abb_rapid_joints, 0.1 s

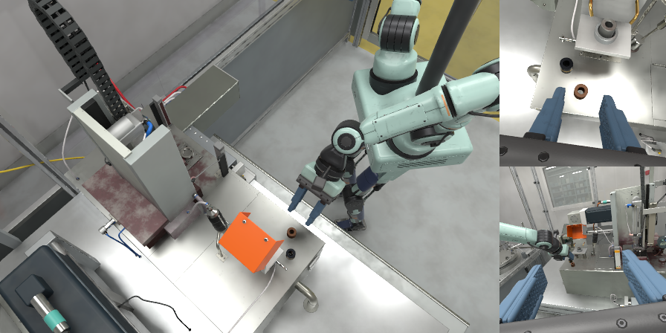R joints -60 -47 -26 130 20 30 126, 240 -88 325, 47 88 -7, 88 -47 0, 94. L joints -1 -9 -12 123 109 -38 76, 362 408 83, 46 45 -77, 70 -71 0, 44. Torso joints 341. Camera 465 737 955, 2 -47 -88, -100 6 -5
T_ROB_R: MoveAbsJ [-60.1,-47.2,-25.7,130.3,19.6,30.3,125.8], vmax, fine, tool0;
T_ROB_R: g_MoveTo 94.0;
T_ROB_L: MoveAbsJ [-1.0,-8.6,-11.9,123.4,109.2,-38.4,76.5], vmax, fine, tool0;
T_ROB_L: g_MoveTo 43.8;
Set_torso [340.5];

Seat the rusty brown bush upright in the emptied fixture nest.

T_ROB_R: MoveAbsJ [-60.1,-47.2,-25.7,130.2,19.7,30.2,125.7], vmax, fine, tool0;
T_ROB_L: MoveAbsJ [-0.1,-6.3,-12.9,123.0,107.2,-36.0,78.3], vmax, fine, tool0;
